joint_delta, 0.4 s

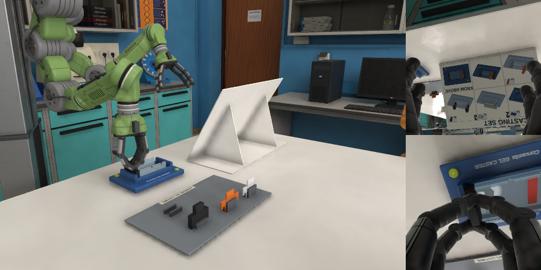R joints 52 -34 46 99 121 145 51, 247 -419 964, -2 -1 -100, 95 32 -2, 0, tips 20 -1 145, 18 9 145, -18 4 145, -18 -6 146. L joints -10 -13 54 92 153 141 -11, 484 18 1129, 24 -48 -85, 93 35 7, 126, tips 18 74 147, 18 -74 147, -18 -74 147, -18 74 147. Torso joints 846. Base. Camera 179 -1302 1297, 30 91 -28, 95 -31 0

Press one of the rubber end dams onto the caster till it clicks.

R499501497500503498502528t499477502i500517502m500521502r500480501 L500499500500500500500500 B500500500
